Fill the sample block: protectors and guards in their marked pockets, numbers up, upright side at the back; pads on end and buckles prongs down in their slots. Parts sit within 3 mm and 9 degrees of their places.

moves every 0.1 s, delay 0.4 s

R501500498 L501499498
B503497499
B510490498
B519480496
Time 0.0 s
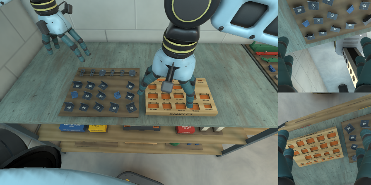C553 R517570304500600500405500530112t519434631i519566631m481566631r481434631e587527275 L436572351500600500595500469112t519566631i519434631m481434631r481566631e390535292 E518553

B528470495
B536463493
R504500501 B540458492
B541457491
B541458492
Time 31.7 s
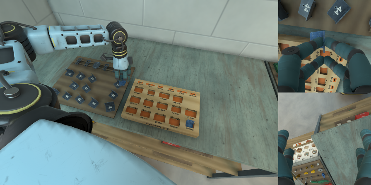C556 R616569235500600499419501558112t519434631i519566631m481566631r481434631e609546166 L487623355505599488519511597000t519505631i519493631m481494630r481505630e419556329 E536556

L544517491499503498500
L530523494
L515523497
L506518498
L501511499
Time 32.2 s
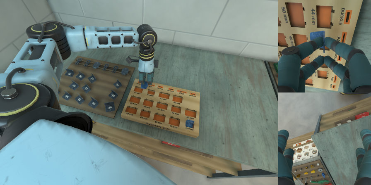C556 R616569235500600499419501558112t519434631i519566631m481566631r481434631e608546166 L513625350506599484526514596000t519505631i519493631m481494630r481505630e439561337 E536556

hold
hold
hold
hold
hold
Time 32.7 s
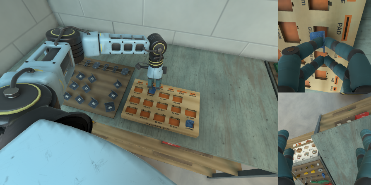C556 R616569235500600499419500558112t519434631i519566631m481566631r481434631e608546166 L519632349507598484527514595000t519505631i519493631m481494630r481505630e443564337 E536556

hold
hold
L498500500
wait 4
L499502500499500499500
L499504500498500499500
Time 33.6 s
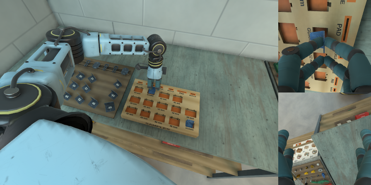C556 R616569235500600499419500558112t519434631i519566631m481566631r481434631e608546166 L519633349507598484527514595000t519505631i519493631m481494630r481505630e443564337 E536556

L498505500
L497504500
L497502500
L497501501499501501500
L499501501500501503500
L501502502501501506500
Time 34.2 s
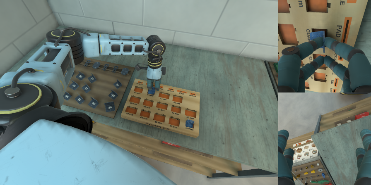C556 R616569235500600499419500558112t519434631i519566631m481566631r481434631e608546166 L518634350508598482527515595000t519505631i519493631m481494630r481505630e443565337 E536556

L502503503502501507500
L502503502503501506500
L501503499510500503500
L500502495516500500500
L499501495515500498500
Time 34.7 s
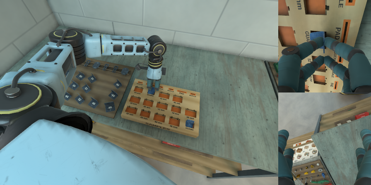C556 R616569235500600499419500558112t519434631i519566631m481566631r481434631e608546166 L519635351502598483527516595000t519505631i519493631m481494630r481505630e445565337 E536556

hold
hold
hold
hold
hold
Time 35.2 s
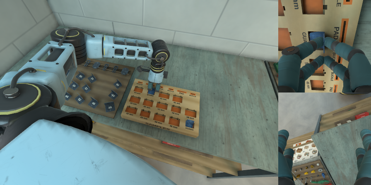C556 R616569235500600499419500558112t519434631i519566631m481566631r481434631e609546166 L519636350501600498527502596000t519505631i519493631m481494630r481505630e445564338 E536556

Lt500491496i500516493m500513494r500488494
Lt500497499i500505498m500504498r500496498
Lt500501500i500499500m500499500r500501500
Lt500503500i500497500m500497500r500503500
L499499499t500505500i500495500m500495500r500505500
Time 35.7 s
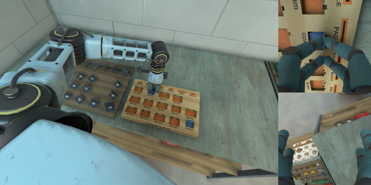C556 R616569235500600499419500558112t519434631i519566631m481566631r481434631e608546166 L519636350501600499527501596000t519505631i519493631m481494630r481505630e444564337 E536556

Lt500514499i500488499m500489500r500511500
Lt500512500i500490500r500511501
Lt500508500m500493501r500509501
Li500498500m500496501
hold
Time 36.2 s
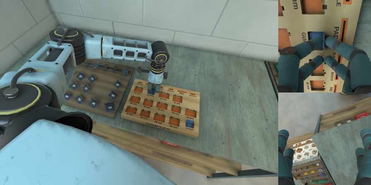C556 R616569235500600499419500558112t519434631i519566631m481566631r481434631e608546166 L519636350501600499527501596008t519512631i519487631m481488630r481510630e444564337 E536556

Lm500499500
L499499500r500501500
hold
L499497500
L499496499
L499493499
L499490499
L498484500
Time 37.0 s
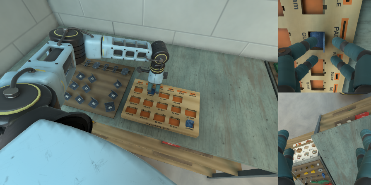C556 R616569235500600499419500558112t519434631i519566631m481566631r481434631e608546166 L519636350501600499527501596023t519520631i519481631m481481631r481519631e444564337 E536556

L495479500
L485478499500502500500
L474479498501505500500
L458484497502509499500
L446489496502511499500
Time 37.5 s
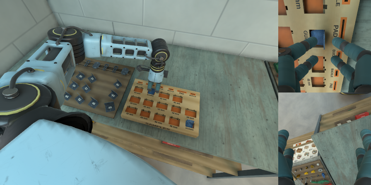C556 R616569235500600499419500558112t519434631i519566631m481566631r481434631e608546166 L519632350501600499527501596023t519520631i519481631m481481631r481519631e443563338 E536556

L437494496502513499500
L433498495503514500500
L431500495503515500500
L431502495503514500500
L433506495503514499500
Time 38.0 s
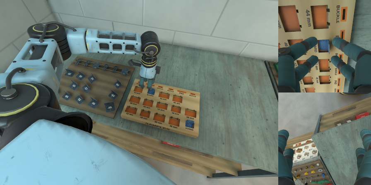C556 R616569235500600499419500558112t519434631i519566631m481566631r481434631e608546166 L503625349503600501538498592023t519520631i519481631m481481631r481519631e427558333 E536556

L439510495502513500500
L450515496502510500500
L463519497501508500500
L477519498
L487515499
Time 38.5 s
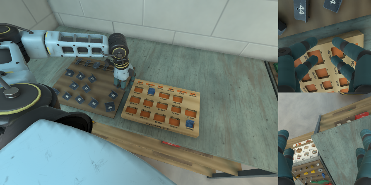C556 R616569235500600499419500558112t519434631i519566631m481566631r481434631e609546166 L479626348505600505554494584023t519520631i519481631m481481631r481519631e405552319 E536556

L494509499
hold
hold
hold
L500508501501500500500t500496500i500505500m500505500r500495500
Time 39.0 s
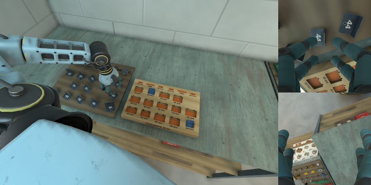C556 R616569236500600499419500558112t519434631i519566631m481566631r481434631e609546167 L466633347505600505561493579023t519520631i519481631m481481631r481519631e400550313 E536556

L501516502502499499500
L501519502t500495500i500505500r500495500
L501517501t500495500i500505500m500505500r500495500
L500511500t500495500i500505500m500505500r500495500
Lt500495500i500505500m500505500r500495500
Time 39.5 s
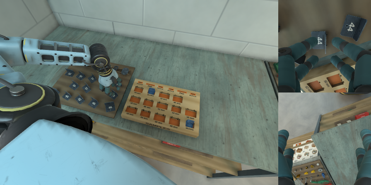C556 R616569236500600499419500558112t519434631i519566631m481566631r481434631e609546167 L467636348505600506561492579016t519516631i519484631m481484631r481516631e400550314 E536556

L500502499t500495500i500505500m500505500r500495500
Lt500495500i500505500m500505500r500495500
Lt500495500i500505500m500505500r500495500
Lt500499500i500501500m500501500r500499500
Lt500496498i500508496m500507496r500493496
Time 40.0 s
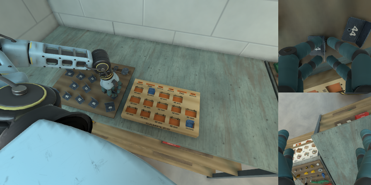C556 R616569235500600499419501558112t519434631i519566631m481566631r481434631e609546167 L467640348506600507560491579002t519509631i519491631m481491631r481509631e401551315 E536556

Lt500491495i500515492m500514492r500486492
L500497499t500488494i500519489m500518490r500481490
L500494499t500489494r500483491
L500488499
L500481499
L504472498i500517491
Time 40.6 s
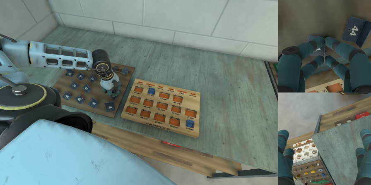C556 R616569235500600499419501558112t519434631i519566631m481566631r481434631e609546166 L467640348506600507560491579000t519506630i519494631m481494630r481506630e401551315 E536556

L510465497499499500500
L524465493498497501500
L538469489496495501500
L552478485495493501500
L561487482494491501500e541515539
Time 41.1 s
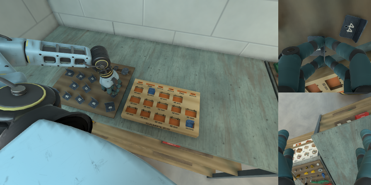C556 R616569235500600499419501558112t519434631i519566631m481566631r481434631e609546166 L468633348506600507560491579000t519506630i519494630m481494630r481506630e400550313 E536556

L566493481494491501500e551515541
L568497480494490501500e557513539
L568498479494491500500e560512534
L569499479494490500500
L569499479494490500500
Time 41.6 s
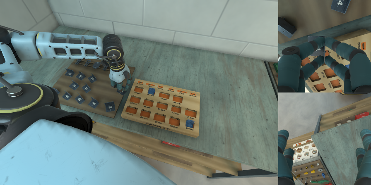C556 R616569236500600499419501558112t519434631i519566631m481566631r481434631e609546167 L488623342504600501552497585000t519506630i519494630m481494630r481506630e412555325 E536556

L569499479494490500500
L569499479494491500500
L568501479494491500500
L563505481495491500500
L557511483495492500500
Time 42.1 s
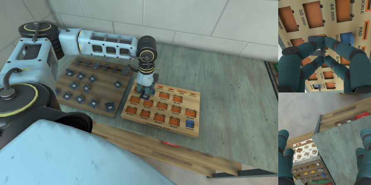C556 R616569235500600499419501558112t519434631i519566631m481566631r481434631e609546166 L516623334503600493540506592000t519506630i519494630m481494630r481506630e438560337 E536556

L543518487497494499500
L529524491498496499500
L515524495
L505519498
L501511500
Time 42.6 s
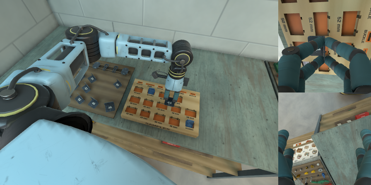C556 R615569235500600499419501558112t519434631i519566631m481566631r481434631e608546166 L539625327502599486530513595000t519506630i519494630m481494630r481506630e462564338 E536556

L499506500
hold
hold
hold
hold
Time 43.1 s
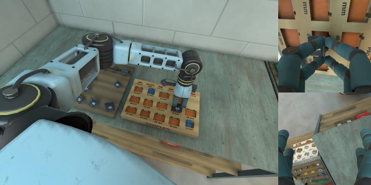C556 R615569235500600499419500558112t519434631i519566631m481566631r481434631e608546166 L545633326503599485527514595000t519506630i519494630m481494630r481506630e467568336 E536556

L497500501498499500500
L497502501
L497503501498499500500
L498504501
L498504501
L497503501
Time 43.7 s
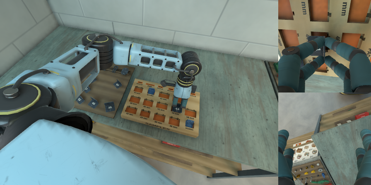C556 R615569235500600499419500558112t519434631i519566631m481566631r481434631e608546166 L544633326504599484527515595000t519506630i519494630m481494630r481506630e466568336 E536556

L497502501
L496501501499501501500
L498501502499502503500
L500501502500502504500
L501502503501501505500
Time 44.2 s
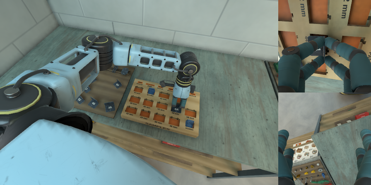C556 R615569235500600499419500558112t519434631i519566631m481566631r481434631e608546166 L544635326504598483527516595000t519506630i519494630m481494630r481506630e466569336 E536556

L501502503503500504500
L500502499510500501500
L499502496515499498500
L499501495514500497500
hold
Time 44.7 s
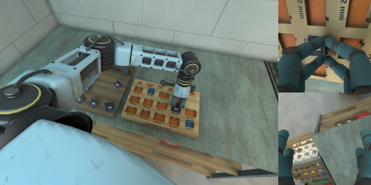C556 R615569235500600499419500558112t519434631i519566631m481566631r481434631e608546166 L544636327499598483527517595000t519506630i519494630m481494630r481506630e469569335 E536556

L499500499504500499500
hold
hold
hold
Lt500493497i500513494m500513494r500487494
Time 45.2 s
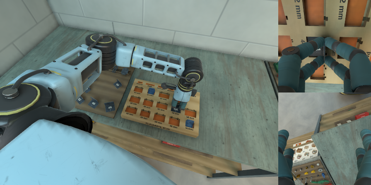C556 R615569235500600499419500558112t519434631i519566631m481566631r481434631e608546166 L544636327500600498527502596000t519506630i519494630m481494630r481506630e469568336 E536556

Lt500497499i500505498m500504498r500496498
Lt500501500i500499500m500499500r500501500
Lt500503500i500497500m500497500r500503500
Lt500505500i500495500m500495500r500505500
Lt500512500i500488500m500488500r500512500
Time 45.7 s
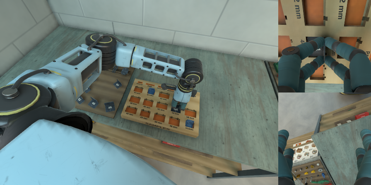C556 R615569235500600499419500558112t519434631i519566631m481566631r481434631e608546166 L544636327500600498527502596000t519507630i519493631m481493630r481507630e469568336 E536556

Lm500490500
Lt500507500i500492500r500508500
Li500497500m500497500
hold
hold
L498499500
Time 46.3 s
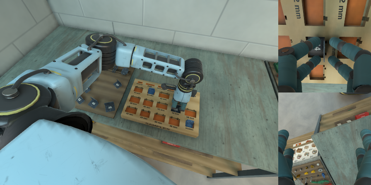C556 R615569235500600499419500558112t519434631i519566631m481566631r481434631e608546166 L544636327500600498527502596020t519518630i519482631m481482631r481518631e469568336 E536556

L498498500
L499497500
L499496500
L499493499
L498489499
L497483500
L494478500500499500500e496487504
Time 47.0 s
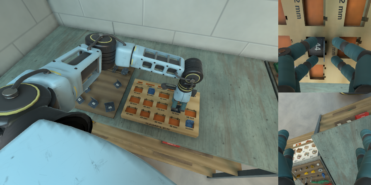C556 R615569235500600499419500558112t519434631i519566631m481566631r481434631e608546166 L544636327500600498527502596022t519519630i519481631m481481631r481520631e469567336 E536556

L484476500500497500500
L471478501501495500500
L454483502501492500500
L442489503502490500500
L433494502502489501500
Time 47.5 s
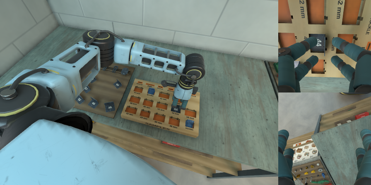C556 R615569235500600499419500558112t519434631i519566631m481566631r481434631e608546166 L541628327500600498525502597022t519519630i519481631m481481631r481520631e467564337 E536556

L428498502502488501500
L426499502502487501500
L425500502502487501500
L425500502501487501500
L425500502501487501500
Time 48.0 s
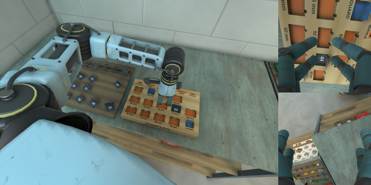C556 R616569235500600500419500558112t519434631i519566631m481566631r481434631e608546166 L518625328501600502511498599022t519519630i519481631m481481631r481520631e445561338 E536556

L426500502502487501500
L426501502502487501500
L428503502502488501500
L432506502502489501500
L443511501502490501500
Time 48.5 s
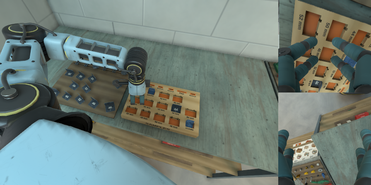C556 R616569235500600499419500558112t519434631i519566631m481566631r481434631e609546166 L492625329501600504495496600022t519519630i519481631m481481631r481520631e416556328 E536556

L455514500501492501500
L470515500
L482514500500497500500e491499488
hold
hold
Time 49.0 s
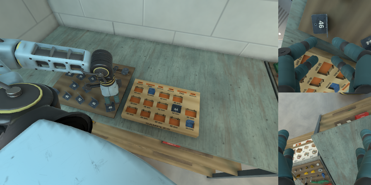C556 R616569236500600499419500558112t519434631i519566631m481566631r481434631e609546167 L466629330499600506479494598022t519519630i519481631m481481631r481520631e397548309 E536556

hold
L499500499
hold
hold
L500508500501500501500t500496500i500505500m500504500r500496500
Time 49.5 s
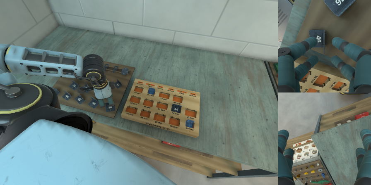C556 R616569236500600499419500558112t519434631i519566631m481566631r481434631e609546167 L462631330499600506478494597022t519519630i519481631m481481631r481520631e395548306 E536556

L501516500501499501500
L501520500i500505500
L500518501t500496500i500505500m500504500r500496500
L499512500i500505500m500504500r500496500
Lt500496500i500505500r500496500
Lt500496500i500505500m500504500r500496500
Li500505500m500504500r500496500
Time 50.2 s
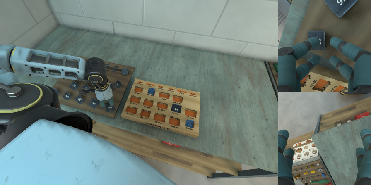C556 R616569236500600499419500558112t519434631i519566631m481566631r481434631e609546167 L463636330498600507477493597014t519516630i519485631m481484631r481516631e397549309 E536556

Lt500496500i500505500r500496500
Lt500496501i500504500m500504501r500496501
Lm500504501r500496501
Lt500502500i500500499m500504500r500496500
L500497499t500497498i500506497m500504498r500496498
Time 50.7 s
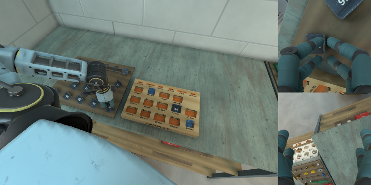C556 R616569236500600499419500558112t519434631i519566631m481566631r481434631e609546167 L463638331498600507477493597001t519510631i519493631m481490631r481510631e397549309 E536556

L500494499t500492496i500513494m500510494r500490494
L500488499t500487494i500519491m500517491r500483491
L500482499t500487494i500519490m500518490r500482490
L503474500500501500500m500517491
L509467501499502500500
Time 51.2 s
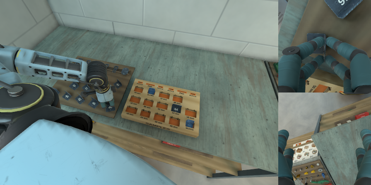C556 R616569236500600499419501558112t519434631i519566631m481566631r481434631e609546167 L463638331498600507477493597000t519508631i519494631m481493631r481507631e397549309 E536556

L521466502498504500500
L534468504497506499500
L548477505496508499500
L558485507496510498500
L565493508496511498500
